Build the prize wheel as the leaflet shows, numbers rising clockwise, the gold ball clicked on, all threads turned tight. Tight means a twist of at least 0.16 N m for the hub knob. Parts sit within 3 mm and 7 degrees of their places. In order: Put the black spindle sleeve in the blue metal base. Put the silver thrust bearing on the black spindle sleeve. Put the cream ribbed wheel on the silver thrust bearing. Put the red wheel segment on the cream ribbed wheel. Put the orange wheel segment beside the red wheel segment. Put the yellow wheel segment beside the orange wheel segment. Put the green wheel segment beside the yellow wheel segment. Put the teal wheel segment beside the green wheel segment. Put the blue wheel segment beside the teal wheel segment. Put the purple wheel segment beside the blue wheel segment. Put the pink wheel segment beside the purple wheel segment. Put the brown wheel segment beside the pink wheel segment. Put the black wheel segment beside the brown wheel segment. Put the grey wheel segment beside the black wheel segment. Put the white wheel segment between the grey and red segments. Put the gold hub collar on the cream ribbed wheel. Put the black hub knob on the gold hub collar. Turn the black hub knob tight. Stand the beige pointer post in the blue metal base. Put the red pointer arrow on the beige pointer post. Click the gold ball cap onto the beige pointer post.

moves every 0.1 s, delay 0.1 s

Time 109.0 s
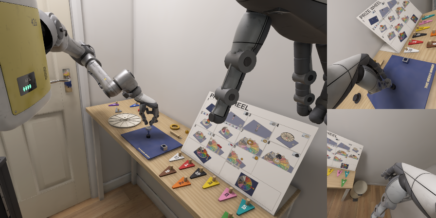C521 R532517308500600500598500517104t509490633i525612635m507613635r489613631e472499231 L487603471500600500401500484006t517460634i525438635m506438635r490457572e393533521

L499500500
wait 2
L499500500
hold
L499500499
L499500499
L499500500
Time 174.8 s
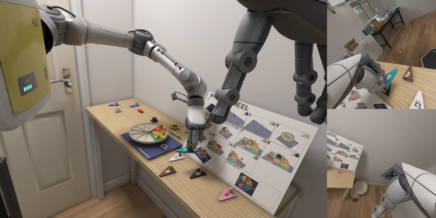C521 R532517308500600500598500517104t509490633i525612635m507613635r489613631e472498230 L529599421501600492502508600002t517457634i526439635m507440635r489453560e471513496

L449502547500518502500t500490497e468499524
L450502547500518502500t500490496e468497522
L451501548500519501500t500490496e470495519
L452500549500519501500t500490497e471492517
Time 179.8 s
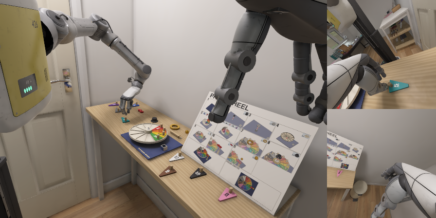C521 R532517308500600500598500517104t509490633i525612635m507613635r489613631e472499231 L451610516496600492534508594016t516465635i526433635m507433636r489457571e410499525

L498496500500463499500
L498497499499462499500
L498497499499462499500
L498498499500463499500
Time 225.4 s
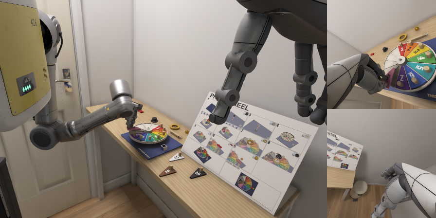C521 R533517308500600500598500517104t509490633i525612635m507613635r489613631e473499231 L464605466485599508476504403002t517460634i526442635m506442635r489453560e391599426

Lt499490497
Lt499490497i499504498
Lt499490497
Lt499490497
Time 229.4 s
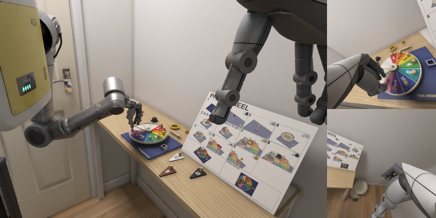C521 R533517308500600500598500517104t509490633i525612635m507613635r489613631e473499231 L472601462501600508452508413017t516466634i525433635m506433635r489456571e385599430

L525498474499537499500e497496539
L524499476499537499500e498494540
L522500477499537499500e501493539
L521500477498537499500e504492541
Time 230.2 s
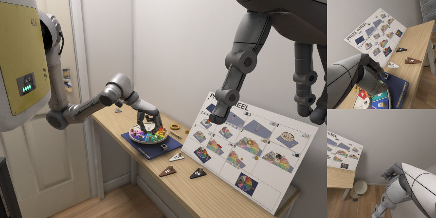C521 R533517308500600500598500517104t509490633i525612635m507613635r489613631e472499231 L491599440508600503400508498017t516466634i525433635m506433635r489456571e390594461

L521499479498536500500
L522499479498536499500
L523500478498537499500
L523500477498537500500e547476530
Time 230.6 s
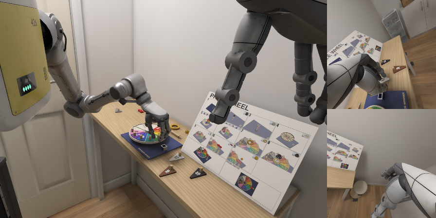C521 R533517308500600500598500517104t509490633i525612635m507613635r489613631e472499231 L501600429507600498416507554017t516466634i525433635m506433635r489456571e407584482

L524503476498536500500e551477520
L526507474498536500500e554479512
L523514477498531500500
L517520482498526500500
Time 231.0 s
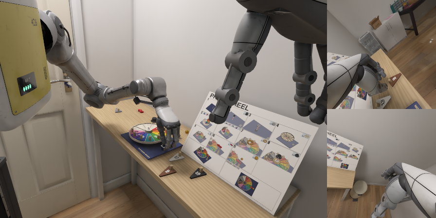C521 R533517308500600500598500517104t509490633i525612635m507613635r489613631e472498231 L510601420505600494448508585017t516466634i525433635m506433635r489456571e424577487

L510519490499518500500
L504513496499510500500
L500507500499504500500
hold
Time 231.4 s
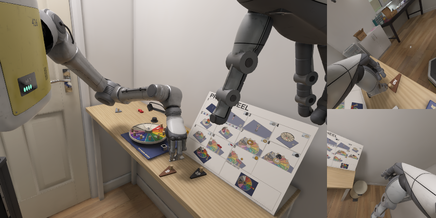C521 R533517308500600500598500517104t509490633i525612635m507613635r489613631e472498231 L515609414502600492475508596017t516466634i525433635m506433635r489456571e435574485

L499500501
L499499500500500500500
hold
hold
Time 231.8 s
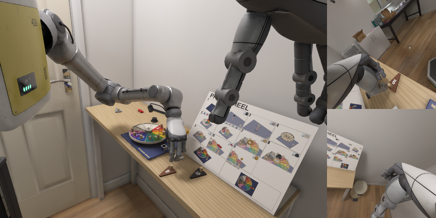C521 R532517308500600500598500517104t509490633i525612635m507613635r489613631e472498231 L515610414502600491475509596017t516466634i525433635m506433635r489456571e435574485

hold
L498508501
L498516500
L498521500
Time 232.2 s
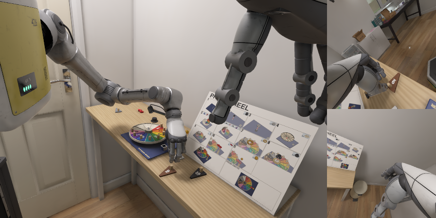C521 R533517308500600500598500517104t509490633i525612635m507613635r489613631e472498231 L514612414502600491475509596017t516466634i525433635m506433635r489456571e435574485

L499521500t500499500i500502500m500502500
L499517500t501496500i500505500m500505500
L499511500
L499504501500501499500t501496500i500505500m500505500
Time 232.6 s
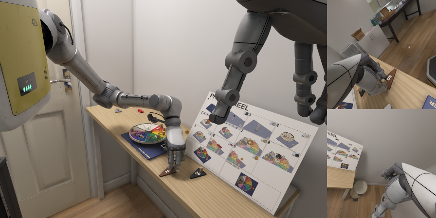C521 R533517308500600500598500517104t509490633i525612635m507613635r489613631e472498231 L514620414502600491475509596012t516464634i525436636m506436635r489456571e433576483

L499501501t501496500i500505500m500505500
Li500505500m500505500
Lt500501500i500501500m500505500
Lt500497499i499502499m500501499
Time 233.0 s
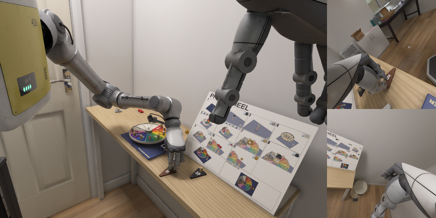C521 R533517308500600500598500517104t509490633i525612635m507613635r489613631e472498231 L514621414502600491476509597005t517461635i526440636m507441636r489456571e433576483

Lt501491497i499504498m500502498r500500498
L499499500t501490497r500500497
L499495500t501491498m500503499r500500497
L499489501500499500500t500493498m500504498r500500497
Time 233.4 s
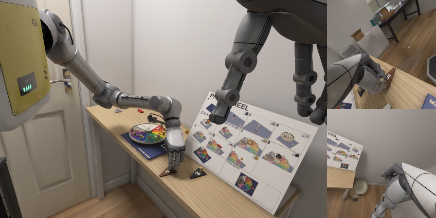C521 R533517308500600500598500517104t509490633i525612635m507613635r489613631e472498231 L514620414502600492476509597003t517460634i526441636m507441635r489456569e433576483

L498479502500496500500t500493498i499505498r500500497
L496468503501490499500t500493498r500500497e494499504
L488457512502480499500e479503506
L479452522502470499500t501491497r500499497e466506506
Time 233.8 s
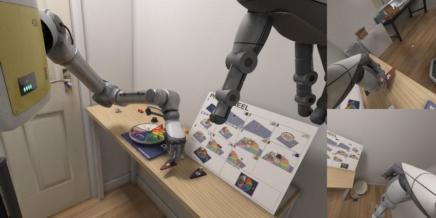C521 R533517308500600500598500517104t509490633i525612635m507613635r489613631e472498231 L514610415504600493466508594003t517460634i526441635m507441635r489456565e432576485

L471463532502464498500t501490497m500504498e452511503
L466479537503462498500t501489496i499505498m500505498r500499497e445515495
L465492539503462499500t501490497e444517486
L467498538504462500500t501490497i498506498r500499498e448518478
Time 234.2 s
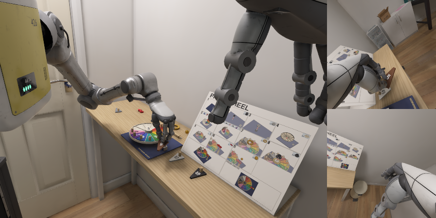C521 R532517308500600500598500517104t509490633i525612635m507613635r489613631e472498231 L501597431509600500421507560002t517459634i526441635m507441635r489455562e407582485

L468501537504462500500t501490496e455518472
L468501537504461501500t501490496r500499499
L467501537504461502500t501490497
L467500538505461502500
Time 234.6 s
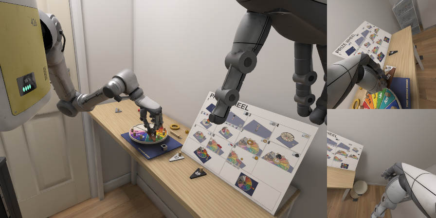C521 R533517308500600500598500517104t509490633i525612635m507613635r489613631e472499231 L491597445506600507402505517003t517460634i525441635m507441635r489454561e392587477

L466501540505461502500
L465501542504462503500
L462502546503462503500
L461504547503464503500
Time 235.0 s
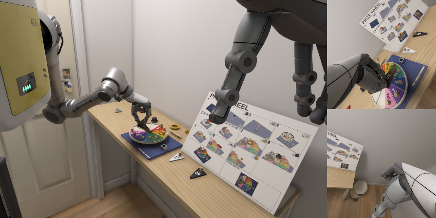C521 R533517308500600500598500517104t509490633i525612635m507613635r489613631e472499231 L475597465497599513410503457003t517460634i525441635m507441635r489454560e380592463

L466509539503473503500
L475514528502482503500
L487515516501491502500
L495514506
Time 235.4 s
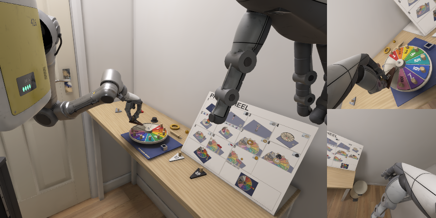C521 R532517308500600500598500517104t509490633i525612635m507613635r489613631e472499231 L466601478491599513425502434003t517460634i525441635m507441635r489454560e375592459

L499510501
L499505500
L499502501
hold
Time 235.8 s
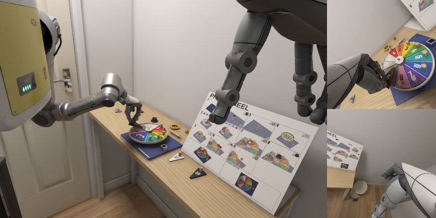C521 R533517308500600500598500517104t509490633i525612635m507613635r489613631e473499231 L466605478490599513425501433003t517460634i525441635m507441635r489454560e372592458

hold
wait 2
L499504500501500501500
L499509499501501503500e501499503
L500510499e501499503
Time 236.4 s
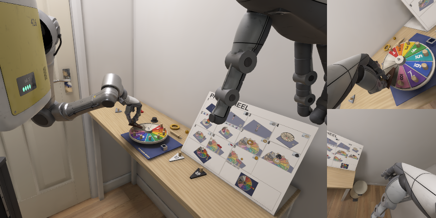C521 R533517308500600500598500517104t509490633i525612635m507613635r489613631e472499231 L466605478490598514425502433003t517460634i525441635m507441635r489454560e372592458

L501507499
L504504499
L507501498
L507500498499500498500
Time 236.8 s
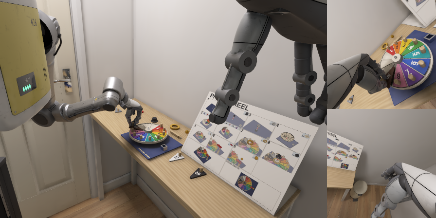C521 R532517308500600500598500517104t509490633i525612635m507613635r489613631e472499231 L467609478487598515425500434003t517460634i525441635m507441635r489454560e373592458

L505502498499500495500t501489496i499505498
L499504500498500491500
L493505502496500488500t501492498i499504499m499504498
L493504502497500491500t500497499i500501500m500501499
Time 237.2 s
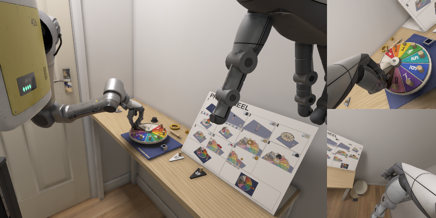C521 R533517308500600500598500517104t509490633i525612635m507613635r489613631e473499231 L469610477494599513425504434002t517460634i526441635m507442635r489454560e371592457

Lt500501500i500499500m500499500
hold
L500500501t500501500i500499500m500499500
Lt500501500i500499500m500499500
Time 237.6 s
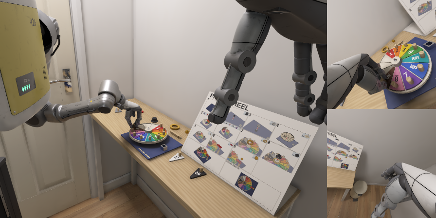C521 R532517308500600500598500517104t509490633i525612635m507613635r489613631e473499231 L468611477501600510425507434005t517461634i526440635m507440635r489454560e365590455

Lt500503500i499497500m500496500
Lt499505500i500493500m500492500r500501503
Li500494500r500501506
Lt500502500i500497500m500497500r500501506
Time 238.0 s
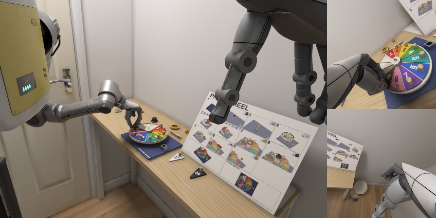C521 R532517308500600500598500517104t509490633i525612635m507613635r489613631e472499231 L468611477501600510425507434015t516465634i526435635m507434635r489455562e365590455

L499499501r500501506
L499496501t500499500r500501505
L499491500r500501504
L500484499500501500500
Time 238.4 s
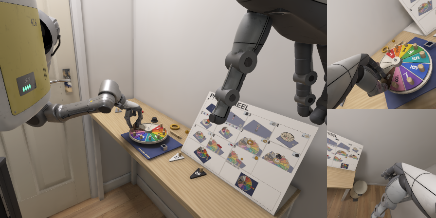C521 R533517308500600500598500517104t509490633i525612635m507613635r489613631e473499231 L468610477501600510425507434017t516466634i525433635m507433635r489456569e365590455

L503479497500503500500
L516477488500510499500e521501519
L531479477499518499500e531502524
L542486469499525500500e537501526
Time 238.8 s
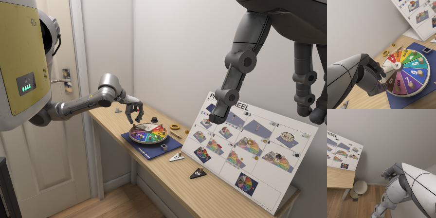C521 R532517308500600500598500517104t509490633i525612635m507613635r489613631e473499231 L471603475502600510422508439016t516466634i525433635m507433635r489456571e370591459

L546494464499531500500e537497527
L546498464499534499500e535494530
L544499465498535499500
L542499467498536499500
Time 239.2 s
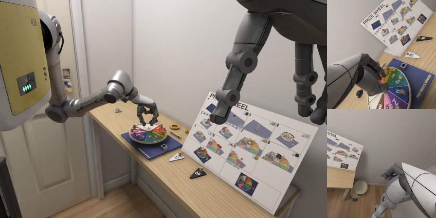C521 R533517308500600500598500517104t509490633i525612635m507613635r489613631e472499231 L491599458506600507402507481016t516466634i525433635m507433635r489456571e390589472

L542499469497536499500
L541500470497536499500
L541499470497536499500
L541499469498536499500
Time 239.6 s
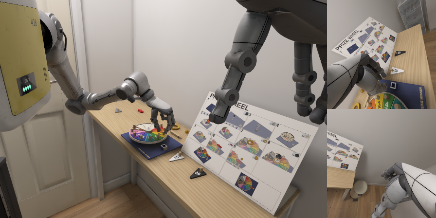C521 R533517308500600500598500517104t509490633i525612635m507613635r489613631e472499231 L506599445508600502404507525016t516466634i525433635m507433635r489456571e403584482

L541499468498536500500
L543499467497536500500e564474510
L546499466497536500500e569474500
L548502464497534500500e572476488
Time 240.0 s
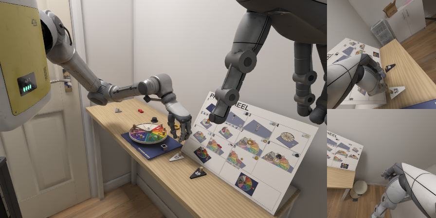C521 R533517308500600500598500517104t509490633i525612635m507613635r489613631e472499231 L523599431506600497429507570016t516466634i525433635m507433635r489456571e428574489

L546507465498531500500
L537516472498525500500
L524522481499517500500
L511520490499510499500
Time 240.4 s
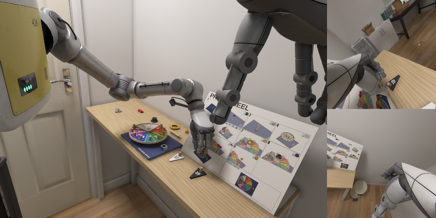C521 R533517308500600500598500517104t509490633i525612635m507613635r489613631e472498231 L542604415502600492468508595016t516466634i525433635m507433635r489456571e457564478

L503513497500505499500
L499506500500502499500
L499502501500501500500
hold
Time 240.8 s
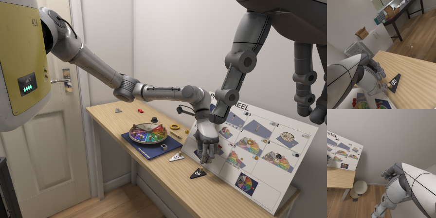C521 R532517308500600500598500517104t509490633i525612635m507613635r489613631e472498231 L543609413502600492475508597016t516466634i525433635m507433635r489456571e459564476

hold
hold
hold
hold
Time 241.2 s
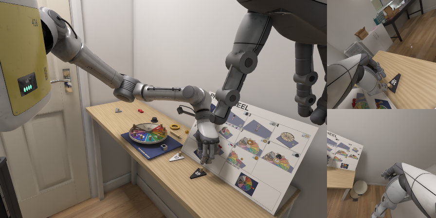C521 R533517308500600500598500517104t509490633i525612635m507613635r489613631e472498231 L544610413502600492476508597016t516466634i525433635m507433635r489456571e459564476

hold
L499507501
L499515500
L499521500
L499521500t500499500i500502500m500502500
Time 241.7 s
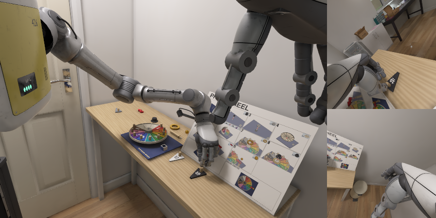C521 R533517308500600500598500517104t509490633i525612635m507613635r489613631e472498231 L544614413502600492476508597016t516466634i525433635m507433635r489456571e459565475

L498517501t501496500i500505500m500505500
L498510501i500505500m500505500
L499504501t501496500i500506500m500505500
Lt501496500i500506500m500505500
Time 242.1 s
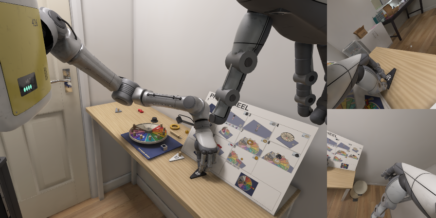C521 R533517308500600500598500517104t509490633i525612635m507613635r489613631e472498231 L544620413502600492476508597007t517462634i525439636m507438635r489456571e458567473

Li500506500m500505500
Lt500499499i500502499m500501499
Lt500494498i499502498m500502498r500500499
Lt501489496i499503497m499503497r500500497
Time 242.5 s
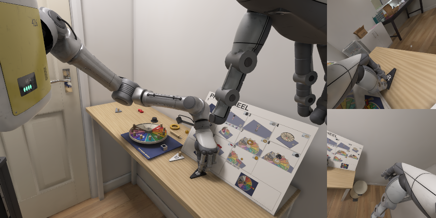C521 R533517308500600500598500517104t509490633i525612635m507613635r489613631e472498231 L544620413502600492476508597005t516462634i526442636m507440635r489456571e458567473

Lt501488496i499505498m499504498
L498496500t501490497r500500497
L498490500t500491497m500504498r500500497
L498480501500498499500t500492497i498506498r500500497
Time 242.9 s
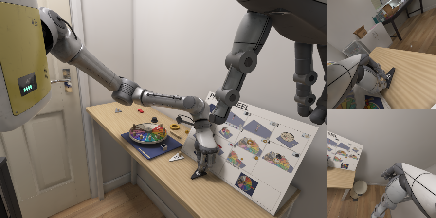C521 R533517308500600500598500517104t509490633i525612635m507613635r489613631e472498231 L543620413502600492476508597002t517459633i526441635m506441635r489456568e458567473

L497471503500495499500t500492497r500500497
L489459509500489499500t500492498r500499497
L481452517501484499500t500492498m500504499r500499497
L468461529502480499500t500491498r500499497
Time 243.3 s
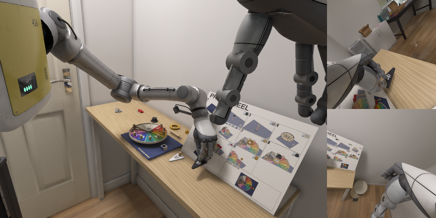C521 R533517308500600500598500517104t509490633i525612635m507613635r489613631e472498231 L540603417505600493462508592002t517459634i526441635m506441634r489455563e452566481

L459476537502476499500t500491497e448510526
L453490542502473499500t500491497r500499498e438515521
L452497543502472499500t500491497e435516514
L452500543503471499500t500491497r500498499e435515508
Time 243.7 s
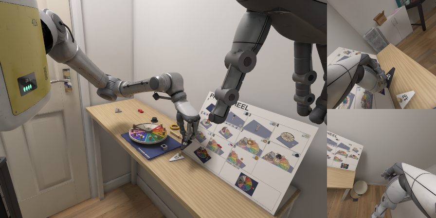C521 R532517308500600500598500517104t509490633i525612635m507613635r489613631e472498231 L523597434509600499432507573002t517459634i526441635m507441635r489454560e428571492

L452501544504469500500t500491497e437514501
L452501544504469501500t500491497e440513496
L452501544504469501500t500492497
L452501543504469501500t500492497
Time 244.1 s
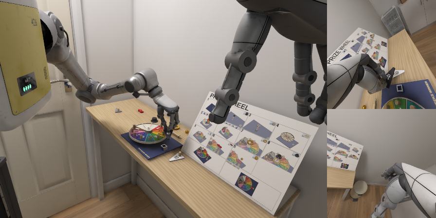C521 R532517308500600500598500517104t509490633i525612635m507613635r489613631e472499231 L505597453508599507407505537002t517459634i526441635m507441635r489453560e402576493

L453501544504470502500t499491497
L453502544504472502500t499491497
L453502544504474502500t499491497
L452503544504476502500t499491497
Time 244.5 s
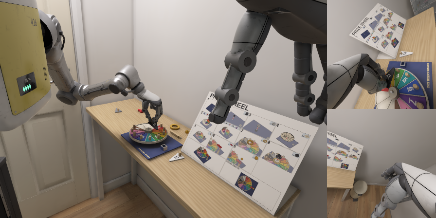C521 R532517308500600500598500517104t509490633i525612635m507613635r489613631e472499231 L489597470503599512400503502002t517459634i526441635m507441635r489453560e386577490

L454506542503480502500t499491497
L464511533502486502500t499491497
L476514522502491502500t499491497
L489515511t499491497
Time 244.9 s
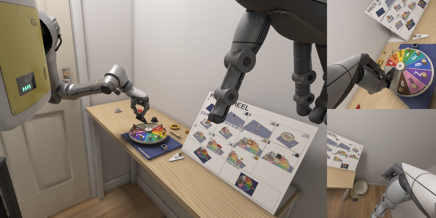C521 R532517308500600500598500517104t509490633i525612635m507613635r489613631e472499231 L473600486498599515403502477002t517459634i526441635m507441635r489453560e368575486

L496513504t499491497
L499509500t499491497
L499505500t499491497
Lt499491497
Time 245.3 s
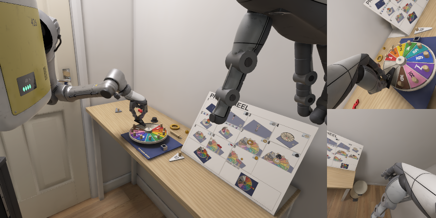C521 R533517308500600500598500517104t509490633i525612635m507613635r489613631e473499231 L472604487497599516403501475002t517459634i526441635m507441635r489453560e364576484

L498500500t499491497
Lt499491497
Lt499491497
Lt499491497
Lt499492497
Lt498492497
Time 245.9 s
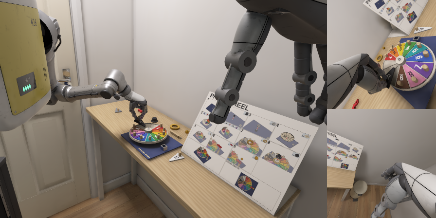C521 R533517308500600500598500517104t509490633i525612635m507613635r489613631e472499231 L472605487497599516403501475002t517459633i526441635m507441635r489453560e364576483

Lt498492497
L499500500t498491497
L499505500500503500500t498491497
L499510499501507500500t498491497
L500510499501506500500t498491497
L501507498t498491497
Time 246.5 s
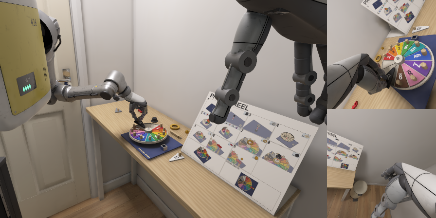C521 R533517308500600500598500517104t509490633i525612635m507613635r489613631e472499231 L472607487497598517402501480002t517460633i526441635m507441635r489453560e363575484

L503503496t498491497
L505501493t498491497
L505500494499500499500t498491497m500503498
L503502496497500497500t498491497
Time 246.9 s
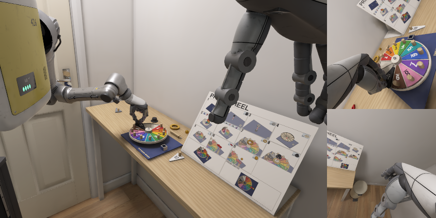C521 R532517308500600500598500517104t509490633i525612635m507613635r489613631e472499231 L473609486498598518402501482002t517460633i526441635m507441635r489453560e364576483

L498504501493500494500t498491497
L494505504491500491500t498493498i499504499m500502499
L495504504493500493500t499498500i500501500m500501500
Lt500501500i500499500m500499500
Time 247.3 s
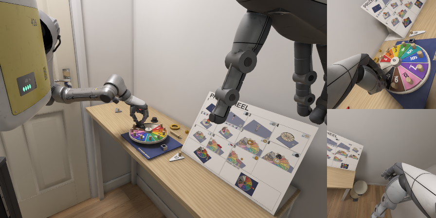C521 R532517308500600500598500517104t509490633i525612635m507613635r489613631e472499231 L473611485506600508402508481003t517460634i526441635m507441635r489453560e358575480

hold
Li500499500m500499500
Lt500501500i500499500m500499500
Lt500503500i500497500m500496500
